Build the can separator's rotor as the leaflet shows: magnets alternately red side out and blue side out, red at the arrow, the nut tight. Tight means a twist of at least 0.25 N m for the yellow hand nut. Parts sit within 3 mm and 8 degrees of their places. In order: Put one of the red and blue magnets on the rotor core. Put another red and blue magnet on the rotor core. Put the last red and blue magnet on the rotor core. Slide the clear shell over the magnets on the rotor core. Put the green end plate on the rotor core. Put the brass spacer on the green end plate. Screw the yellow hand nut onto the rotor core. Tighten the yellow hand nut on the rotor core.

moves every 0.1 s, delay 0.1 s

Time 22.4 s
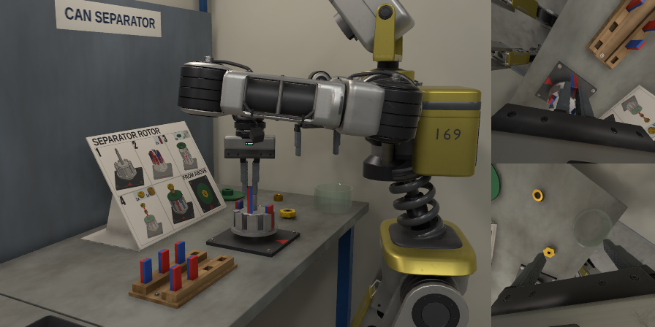C511 R553568621500600500597500524110e624526619 L502572526500600499400500504011e483511458

L527498541500484500500
L523500541500485500500e514497544
L512506537501488500500
L500512530501490500500
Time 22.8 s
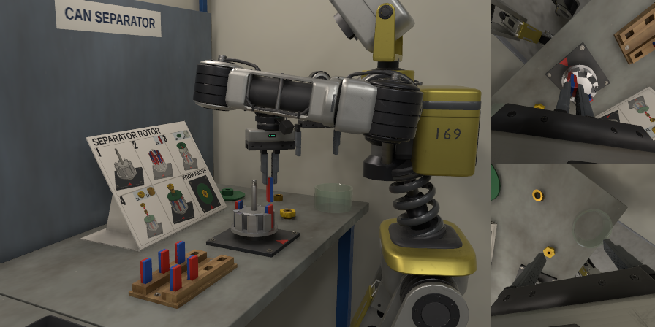C511 R553568621500600500597500524110e624526619 L514571544500600499402500480011e488510478

L496516518
L497515507
L499509501501500500500
L499503500
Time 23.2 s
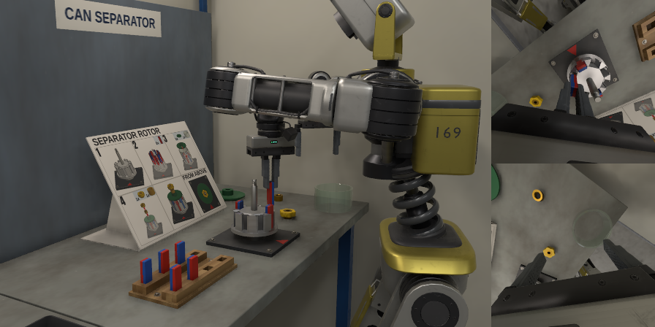C511 R553568621500600500597500525110e624525619 L514577553500600499404500471011e491514485

hold
hold
hold
L501504499
L502510499
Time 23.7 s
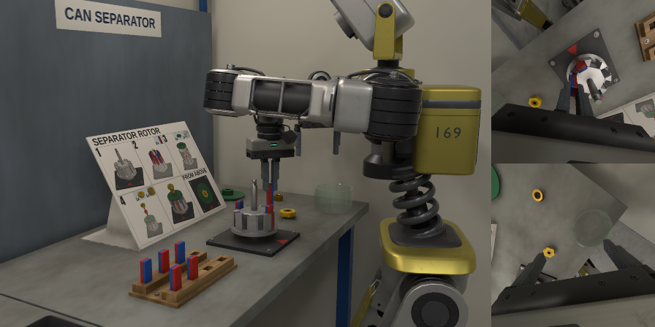C511 R553568621500600500597500524110e624525619 L514578553500600500404500471011e490514485

L501517499
L501522499
L500521499
L500516499
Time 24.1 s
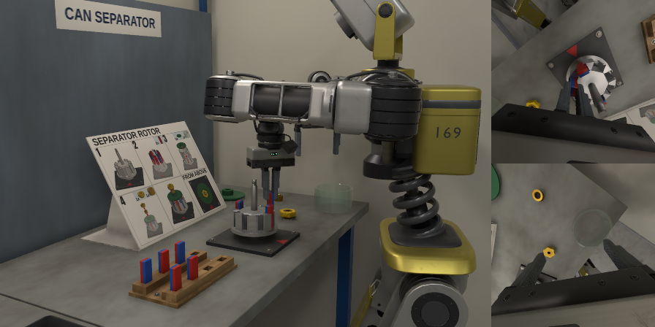C511 R553568621500600500597500524110e624525619 L514585553500600501404500471011e490518485

L500509499
hold
hold
hold
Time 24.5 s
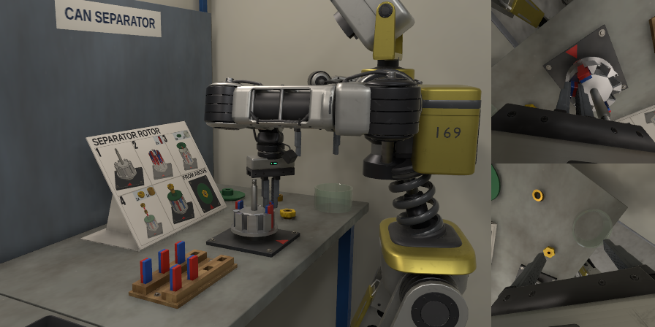C511 R553568621500600500597500524110e624525619 L514589553500600501404500471011e490521485

L500500499499501500514
L500500499499501500513
hold
hold
L500496500
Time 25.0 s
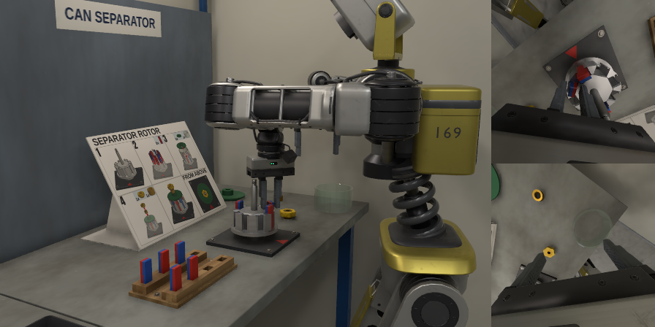C511 R553568621500600500597500524110e624525619 L514589552500600500404500472024e491521486

L500489501
L503481497500501500500e499487498
L507475489500503500500e496482491
L502478477500507500500
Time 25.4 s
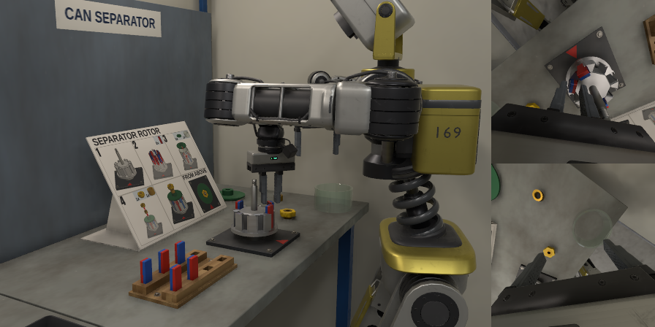C511 R553568621500600500597500524110e624525619 L515585552500600500404500473024e490518485

L490490465500511500500
L477499461500513500500
L468502463500513500500
L463502467499513500500
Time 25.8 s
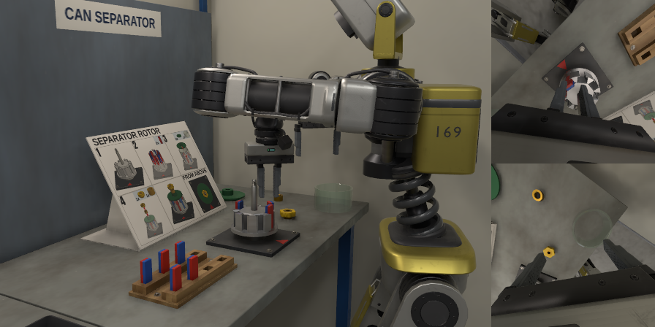C511 R553568621500600500597500524110e624525619 L511579539500600500401500487024e485514472

L462502468499513500500
L462502468499513500500e497497463
L461502468500513500500
L460500469500513500500
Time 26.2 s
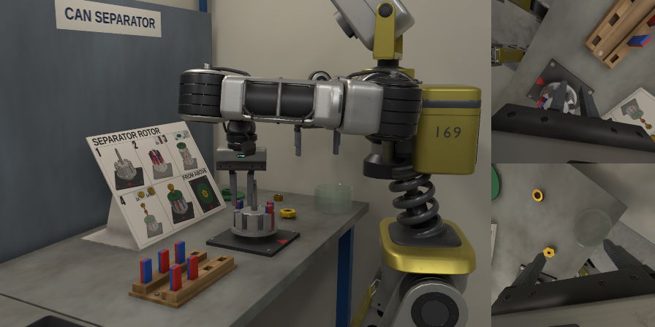C511 R553568621500600500597500524110e624526619 L494580524500600500400500507024e482514454

L461500468499514500500
L461500467499514500500
L460500467500513500500
L464504470500513500500e504502478
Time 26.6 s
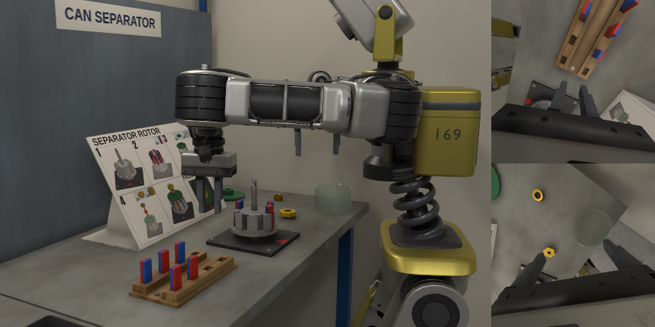C511 R553568621500600500597500524110e624526619 L477580510500600500404501527024e483515439

L471513477500514501500e503504485
L481519486500512501500
L492519495499507500500
L498513500500504500500
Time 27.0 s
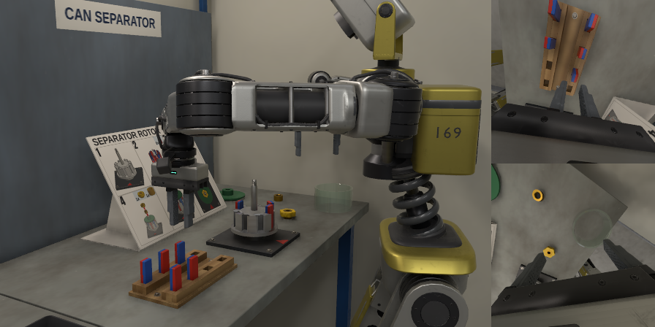C511 R553568621500600500597500524110e624525619 L464585500500600500411500545024e484517432

L500506501
hold
L500500500
hold
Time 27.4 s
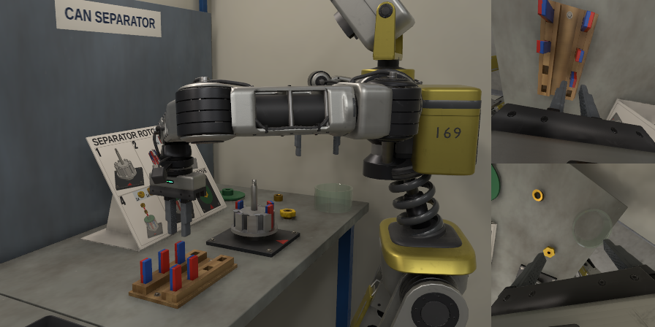C511 R553568621500600500597500524110e624526619 L464589500500600500413500548024e484519432

hold
hold
hold
L501500500
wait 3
L500507500
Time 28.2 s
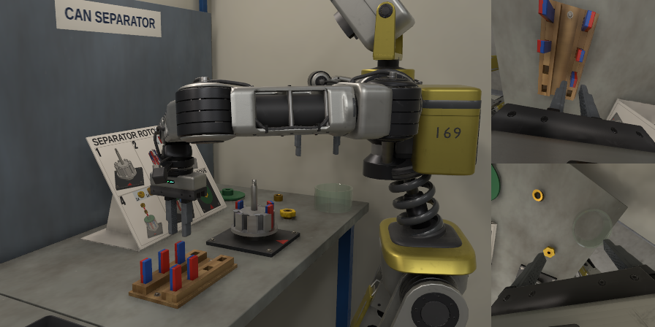C511 R553568621500600500597500524110e624526619 L464589500500600500413500548024e484519432

L501515500
L501519500
L500517500500499501500
L500511500
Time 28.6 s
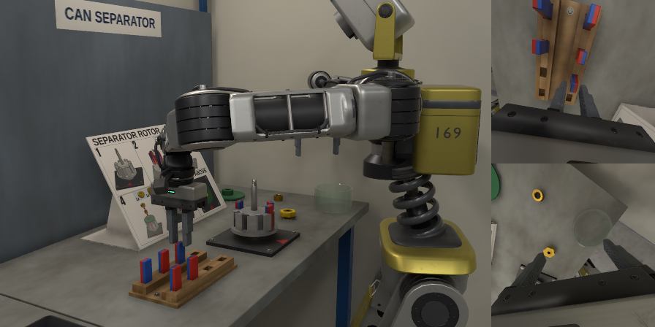C511 R553568621500600500597500524110e624526619 L464595500500600500412500548024e484522433

L500505500500500500500
hold
hold
L500500501500500500476
